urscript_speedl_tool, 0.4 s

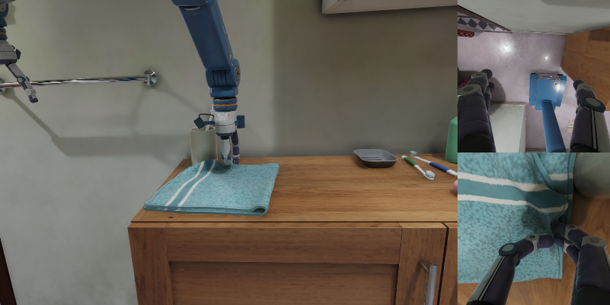R -11 244 806, 1 100 2, 18 -2 98, 3, tips 0 19 127, 12 39 147, -12 40 146. L -595 47 873, 0 100 0, 100 0 -10, 126, tips 0 75 145, 12 -74 147, -12 -74 147. Camera 267, -1 25 97, 100 5 0

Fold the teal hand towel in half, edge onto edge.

speedl(in_tool([-0.035, -0.027, -0.066, 0.02, 0.00, 0.01]), a=5) # right
rq_move(246) # right
set_thumb([0.000, 0.000, 0.000]) # right
set_index([0.000, 0.000, 0.000]) # right
set_middle([0.000, 0.000, 0.000]) # right
speedl(in_tool([0.000, 0.000, 0.000, 0.00, 0.00, 0.00]), a=5) # left
rq_move(0) # left
set_thumb([0.000, 0.000, 0.000]) # left
set_index([0.000, 0.000, 0.000]) # left
set_middle([0.000, 0.000, 0.000]) # left
